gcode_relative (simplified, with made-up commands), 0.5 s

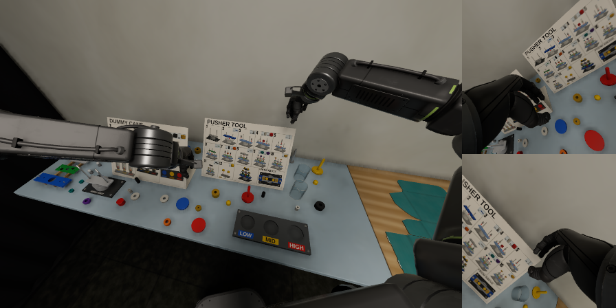R 581 -307 361, 0 1 -100, 98 -21 0, 25, tips 13 21 104, 20 58 105, 5 59 105, -8 34 55, -18 33 50. L 457 69 289, 0 1 -100, -98 17 1, 25, tips 13 -21 104, 20 -57 105, 5 -60 105, -8 -34 55, -18 -33 49. Base. Head -9 44. Camera 135 -14 658, 70 -11 -70, -16 -99 0

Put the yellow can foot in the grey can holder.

T1 G91 G1 X3.4 Y-93.6 Z-73.2 A0.1 B-0.2 C-6.3 S29.7
T1 M100 (thumb) 0.0 0.6 0.1
T1 M100 (index) 0.0 1.0 0.6
T1 M100 (middle) 0.0 0.4 0.5
T1 M100 (little) -0.2 0.8 0.5
T2 G91 G1 X16.1 Y-100.8 Z-71.7 A0.1 B0.0 C-5.3 S30.2
T2 M100 (index) 0.0 -1.0 -0.2
T2 M100 (little) -0.4 -0.1 1.0
